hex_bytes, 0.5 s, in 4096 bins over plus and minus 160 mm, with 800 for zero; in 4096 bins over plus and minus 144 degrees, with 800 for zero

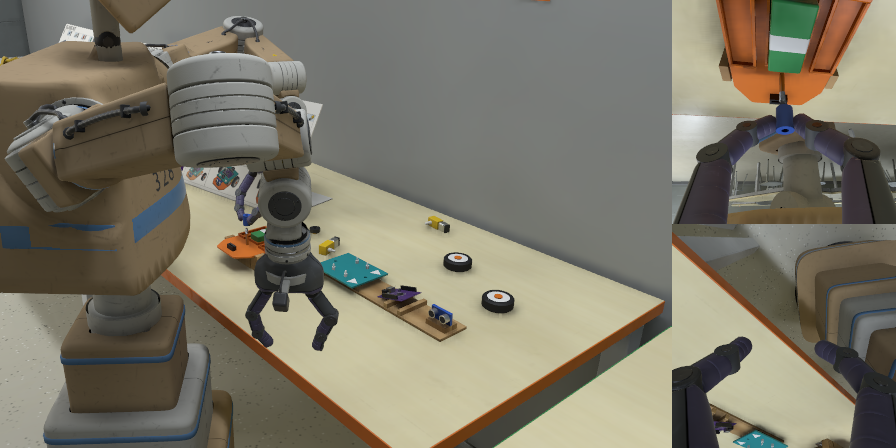R -56 507 794, 1 99 14, -99 0 11, 55, tips 0 -37 146, 0 35 147. L -181 510 1275, -35 85 -39, 75 0 -66, 11, tips 0 15 146, 0 -12 146. Base. Camera 613, 0 38 92, 100 -1 0

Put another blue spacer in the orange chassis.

8008008008008008008EB8008008008008008008217F78307FD802803FFF800800800800800800800800800
